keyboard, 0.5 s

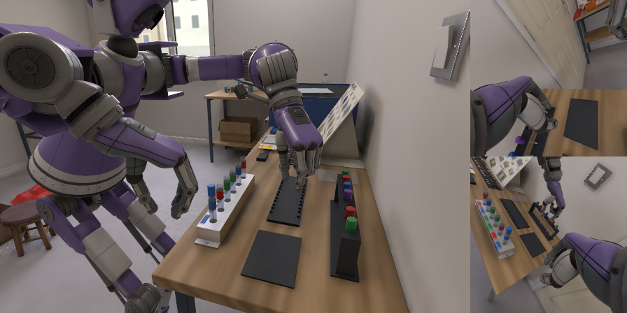R -110 206 332, 0 100 0, 98 0 19, 19, tips 15 30 125, 21 64 125, 4 64 125, -12 64 122. L 106 228 448, -1 100 0, -37 0 93, 14, tips 15 -26 124, 16 -67 126, 7 -44 74, -10 -40 66. Base. Camera 1190, -1 37 93, 100 2 0

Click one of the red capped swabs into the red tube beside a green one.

L> d94 f8 s24 q16
